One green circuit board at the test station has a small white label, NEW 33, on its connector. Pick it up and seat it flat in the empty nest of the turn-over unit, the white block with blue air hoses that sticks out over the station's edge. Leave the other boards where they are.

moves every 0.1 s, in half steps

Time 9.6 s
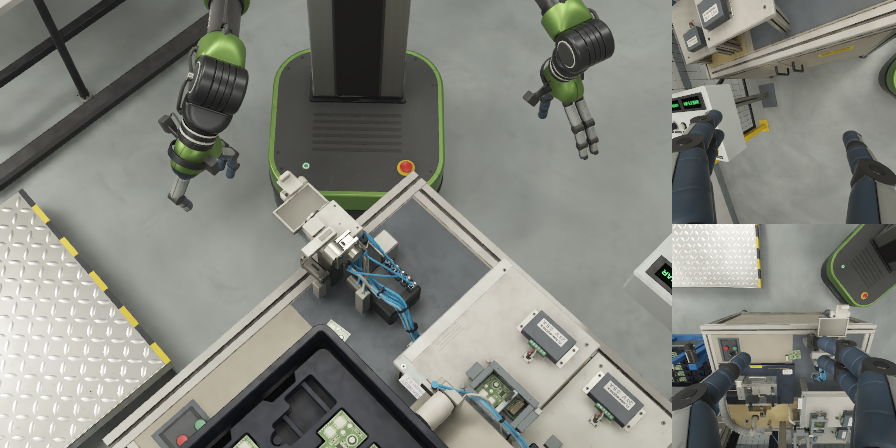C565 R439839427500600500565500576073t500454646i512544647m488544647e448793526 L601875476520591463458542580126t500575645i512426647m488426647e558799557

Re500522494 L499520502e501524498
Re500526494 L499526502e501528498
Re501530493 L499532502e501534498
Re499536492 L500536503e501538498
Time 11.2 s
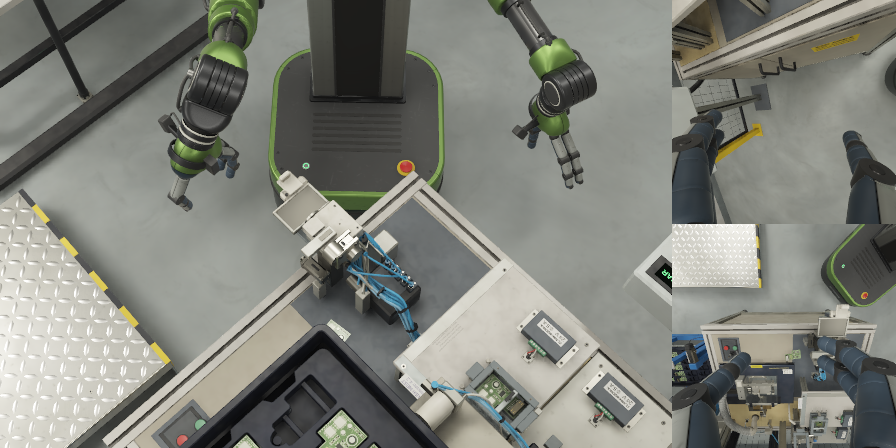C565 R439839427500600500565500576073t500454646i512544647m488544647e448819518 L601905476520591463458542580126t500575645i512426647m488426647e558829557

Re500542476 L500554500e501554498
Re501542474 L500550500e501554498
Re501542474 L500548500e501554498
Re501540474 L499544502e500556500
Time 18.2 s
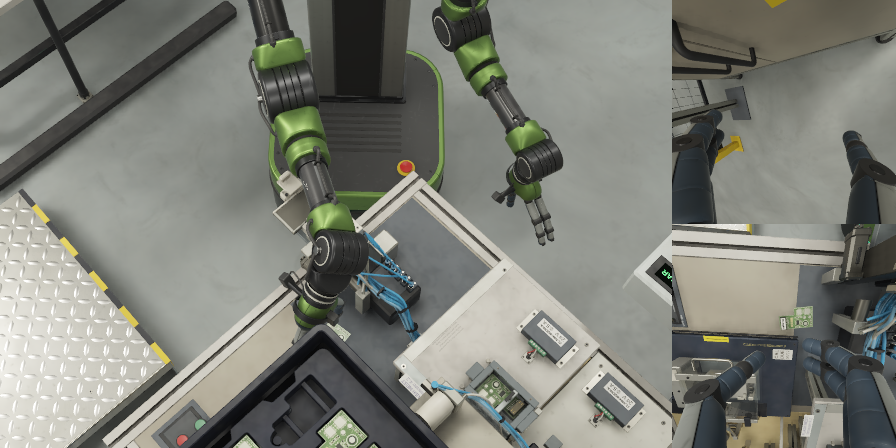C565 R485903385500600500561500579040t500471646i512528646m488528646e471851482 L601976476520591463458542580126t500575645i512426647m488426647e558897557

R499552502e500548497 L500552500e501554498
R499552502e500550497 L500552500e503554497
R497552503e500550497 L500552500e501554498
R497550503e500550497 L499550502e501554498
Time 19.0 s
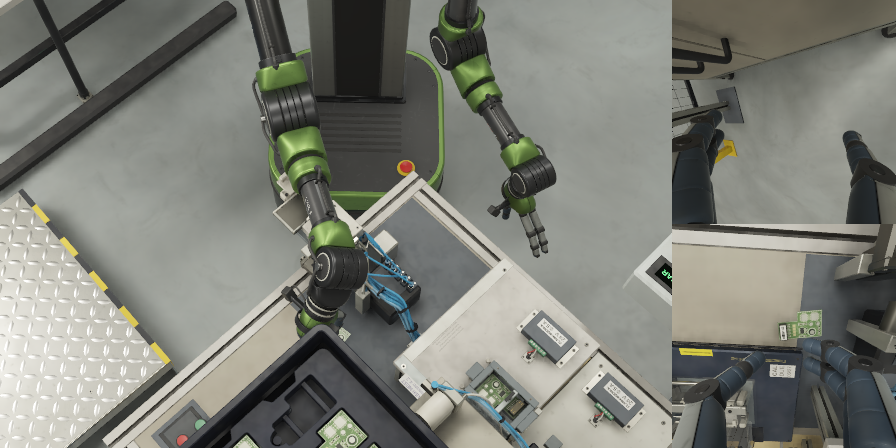C565 R485920385500600500561500579040t500471646i512528646m488528646e470869482 L601993476520591463458542580126t500575645i512426647m488426647e558915557

R500530503e501540496 L500532500e500546500
R499520502 L499520502
hold
hold
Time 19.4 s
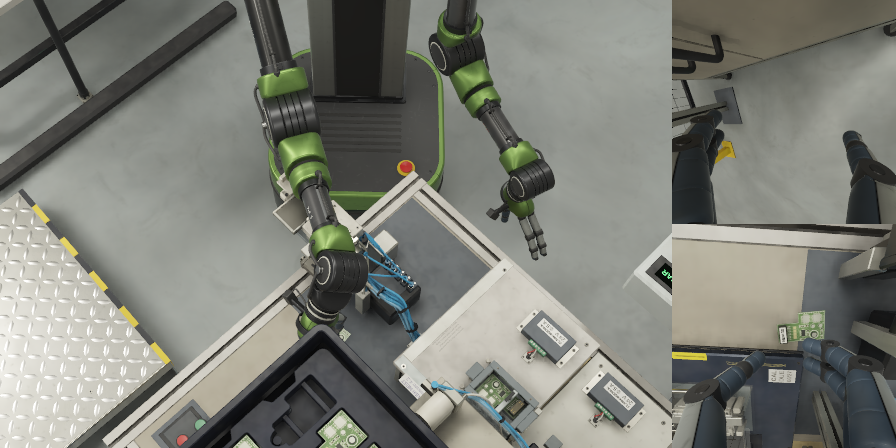C565 R485923385500600499561500580040t500471646i512528646m488528646e471874482 L601996476520591463458542580126t500575645i512426647m488426647e558921557

hold
R497502503
R499504502t500501500
R499512502t500505499i500497500m500497500
R499520502t500502500i500498500m500498500
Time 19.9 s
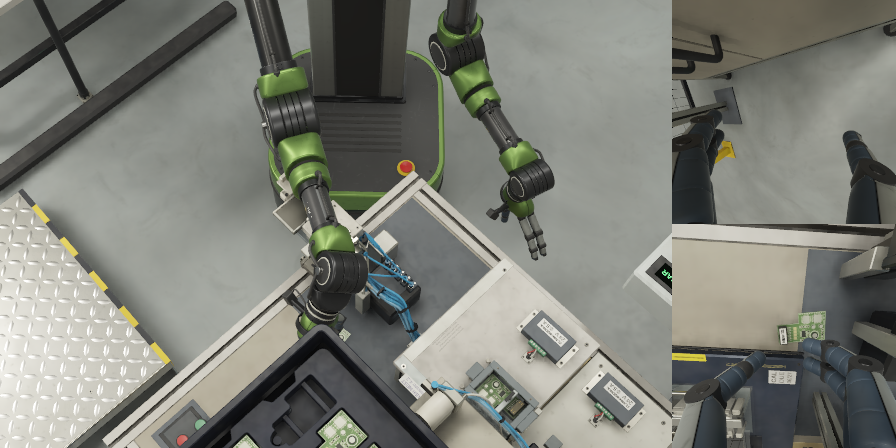C565 R485924385500600500561500579039t500472646i512528646m488528646e471874482 L601996476520591463458542580126t500575645i512426647m488426647e558921557

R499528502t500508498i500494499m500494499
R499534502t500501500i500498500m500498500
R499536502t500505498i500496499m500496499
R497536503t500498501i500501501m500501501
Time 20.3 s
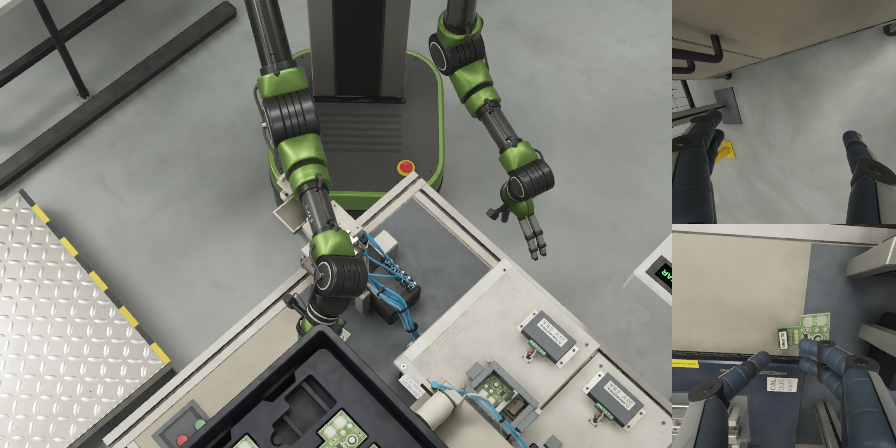C565 R485930385500600500561500580030t500477645i512524646m488524646e471874482 L601996476520591463458542580126t500575645i512426647m488426647e558921557

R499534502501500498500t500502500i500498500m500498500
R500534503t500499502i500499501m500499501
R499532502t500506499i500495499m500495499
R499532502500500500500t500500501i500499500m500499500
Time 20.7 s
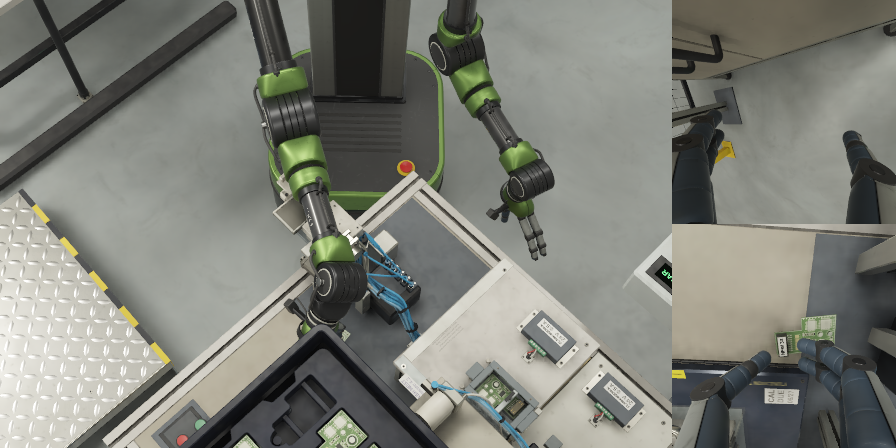C565 R485935385501600501561499579027t500478645i512522646m488522646e471873482 L601996476520591463458542580126t500575645i512426647m488426647e558921557

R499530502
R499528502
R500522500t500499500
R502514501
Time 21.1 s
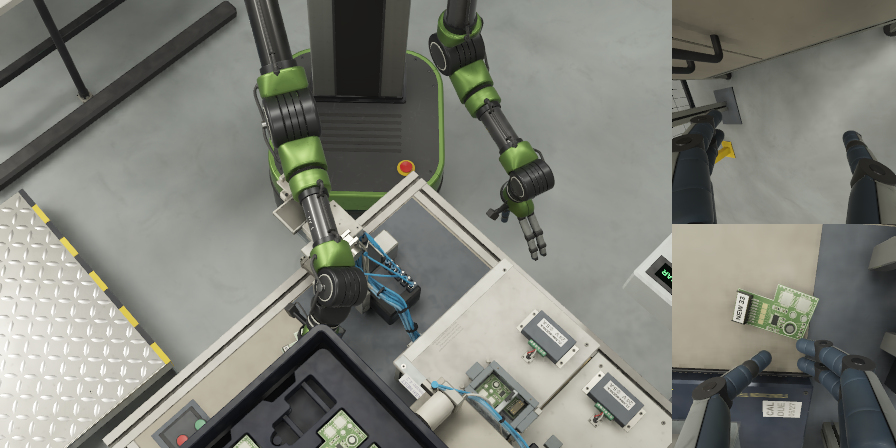C565 R485940385500600501561499580027t500478646i512521646m488522646e471871481 L601996476520591463458542580126t500575645i512426647m488426647e558921557

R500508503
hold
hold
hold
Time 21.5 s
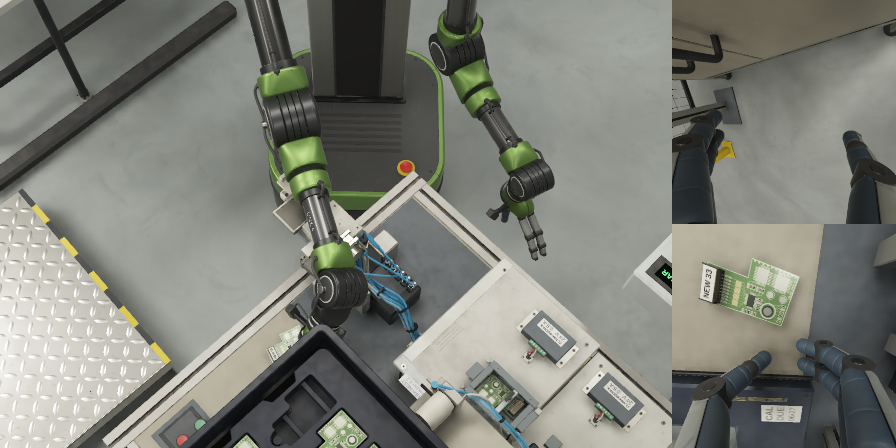C565 R485942385501600500561499579027t500478646i512522646m488522646e471871480 L601996476520591463458542580126t500575645i512426647m488426647e558921557

hold
R499494502
R497490500500502500500
R496484502500506500500
R493480502500508500500
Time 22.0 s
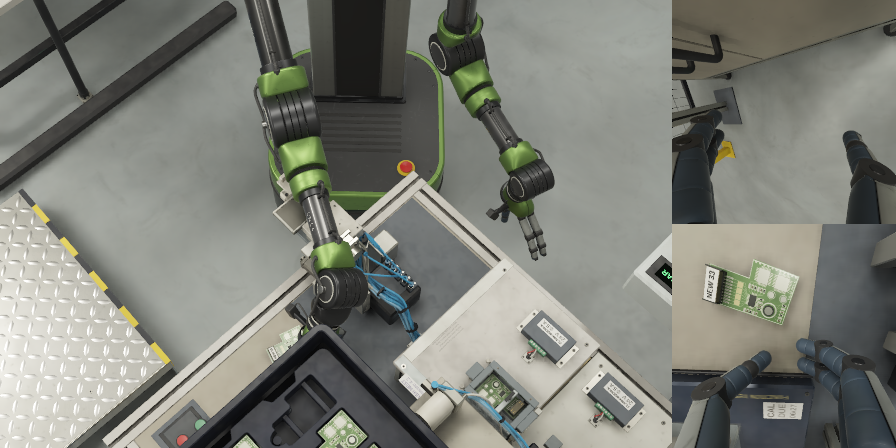C565 R485940385500600500562499578027t500478646i512522646m488522646e471870480 L601996476520591463458542580126t500575645i512426647m488426647e558921557

R487474502500512500500
R482468503500514500500
R475466502500516500500
R466468502500518500500
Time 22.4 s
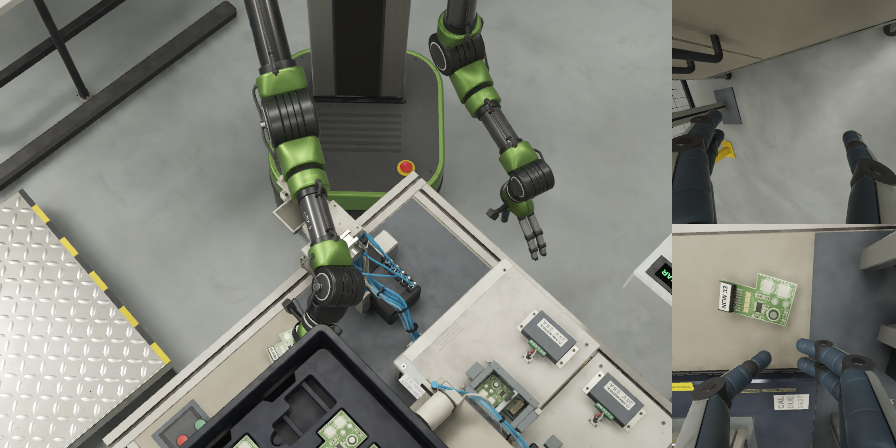C565 R483936384501600500568499573027t500478646i512522646m488522646e470871480 L601996476520591463458542580126t500575645i512426647m488426647e558921557

R458472503500518500500
R452478503500518500500
R448484505500518500500
R445492505500518500500
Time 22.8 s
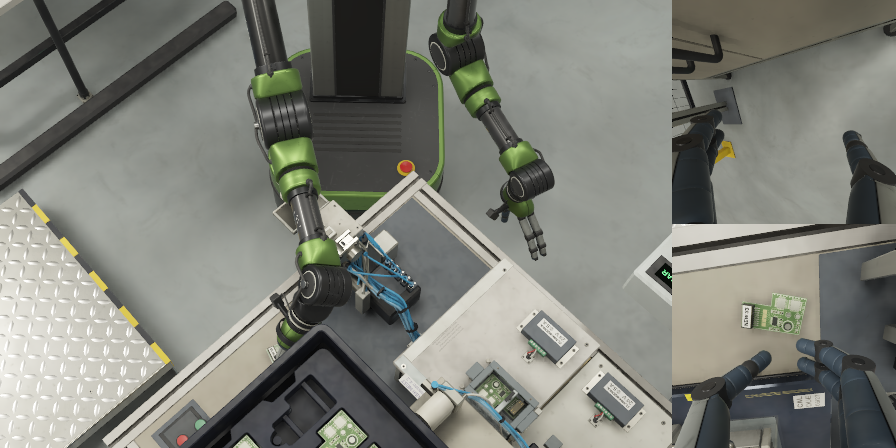C565 R475932385501600500575499566027t500478646i512522646m488522646e467872480 L601996476520591463458542580126t500575645i512426647m488426647e558921557

R445498505499518502500
R448506505499518502500
R452510506500518500500
R455514506500518500500
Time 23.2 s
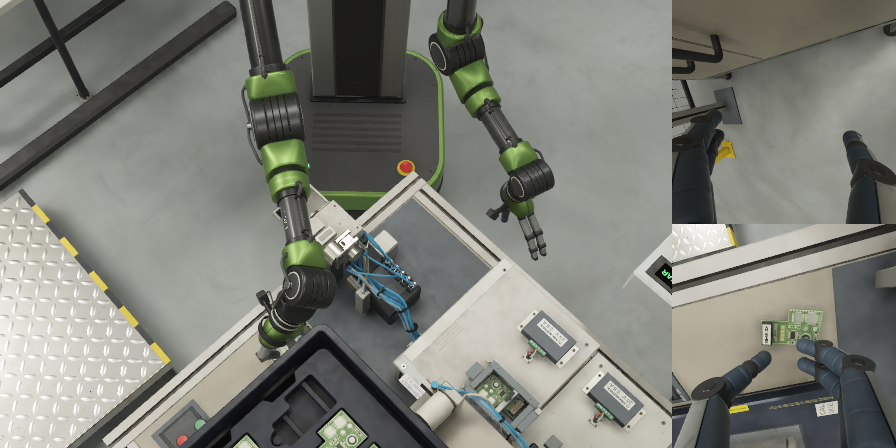C565 R467933385500600500582500558027t500478646i512522646m488522646e464874480 L601996476520591463458542580126t500575645i512426647m488426647e558921557

R461514505502518501500
R468516504502518501500
R475514502500516500500
R482514503500512500500
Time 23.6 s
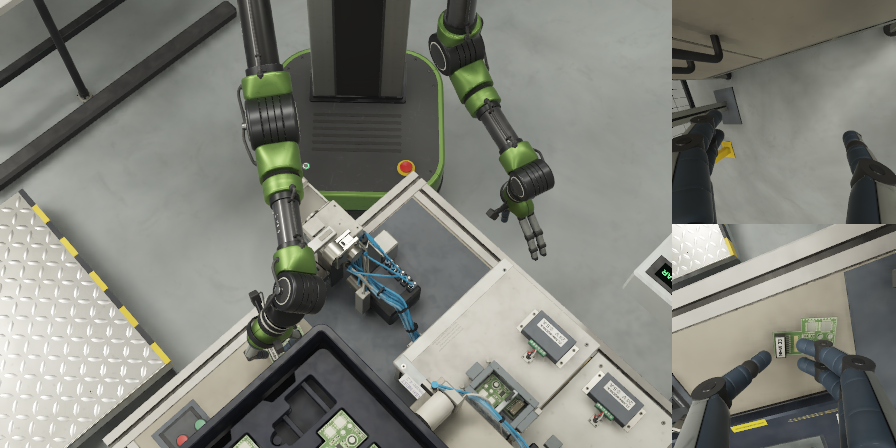C565 R462936385500600500587500550027t500478646i512522646m488522646e462872479 L601996476520591463458542580126t500575645i512426647m488426647e558921557

R490510502500508500500
R495508503500506500500
hold
hold
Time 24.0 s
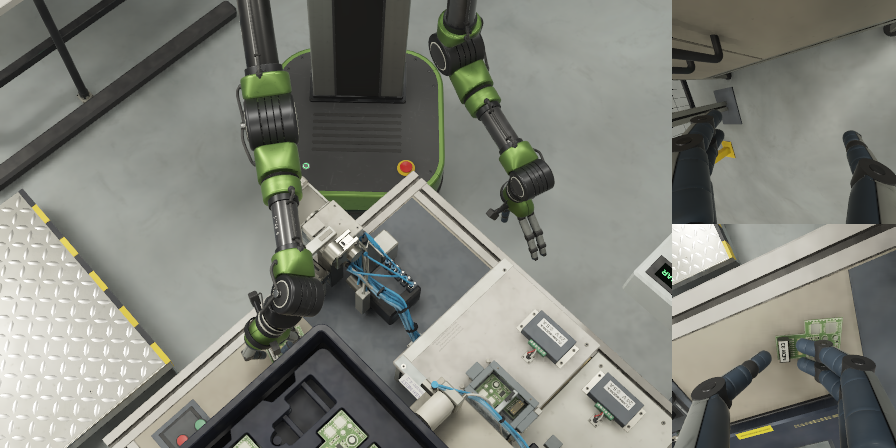C565 R461938385500600501588500547027t500478646i512522646m488522646e461871478 L601996476520591463458542580126t500575645i512426647m488426647e558921557

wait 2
R500500503
R502504501499502502500
R502508501
R501508498500504500500
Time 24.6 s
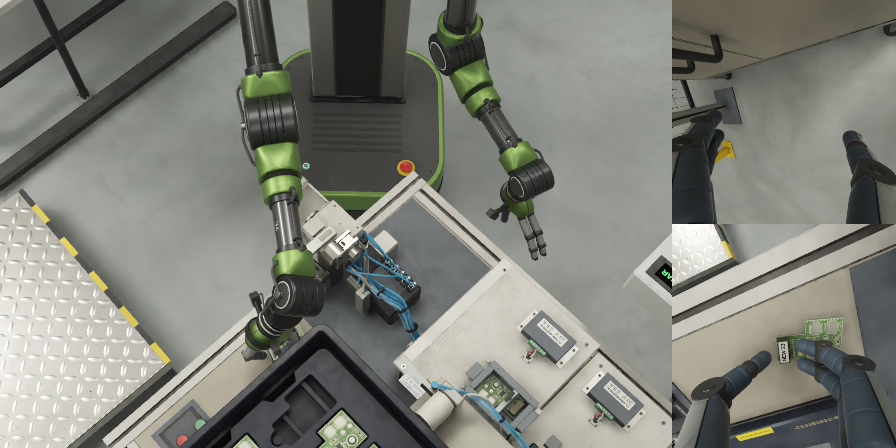C565 R461939385500600500589500546027t500478646i512522646m488522646e462870478 L601996476520591463458542580126t500575645i512426647m488426647e558921557

R500510500
R500508500
R500508503500502500500
R497506503
